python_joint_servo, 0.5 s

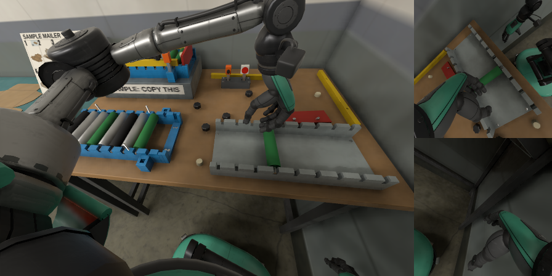R joints -49 12 11 125 19 -30 -3, 224 -289 603, 0 0 -100, 100 0 0, 96, tips 15 -12 123, 21 106 124, 4 106 125, -13 107 122, -28 104 102. L joints 102 32 -80 104 94 -90 -2, 436 45 971, -13 43 -89, -24 86 45, 34, tips 15 -22 125, 21 -71 126, 4 -71 126, -12 -72 122, -28 -74 109. Torso joints 206. Base. Head 24 42. Camera 148 34 1249, 56 30 -77, 40 -91 -7
right.servo_j([-0.863, 0.207, 0.186, 2.185, 0.326, -0.529, -0.058])
right.gripper.move(0.096)
right.move_thumb(0.015, -0.012, 0.123)
right.move_index(0.021, 0.106, 0.124)
right.move_middle(0.004, 0.106, 0.125)
right.move_ring(-0.013, 0.107, 0.122)
right.move_little(-0.028, 0.104, 0.102)
left.servo_j([1.772, 0.562, -1.404, 1.810, 1.649, -1.564, -0.037])
left.gripper.move(0.034)
left.move_thumb(0.015, -0.022, 0.125)
left.move_index(0.021, -0.071, 0.126)
left.move_middle(0.004, -0.071, 0.126)
left.move_ring(-0.012, -0.072, 0.122)
left.move_little(-0.028, -0.074, 0.109)
torso.move(0.206)
base.move(0.000, 0.000, 0.000)
head.move(0.419, 0.732)

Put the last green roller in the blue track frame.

right.servo_j([-0.866, 0.206, 0.187, 2.192, 0.326, -0.532, -0.058])
left.servo_j([1.734, 0.385, -1.468, 1.677, 1.570, -1.466, 0.006])
left.move_thumb(0.015, -0.023, 0.125)
left.move_middle(0.004, -0.072, 0.126)
torso.move(0.205)
head.move(0.417, 0.731)
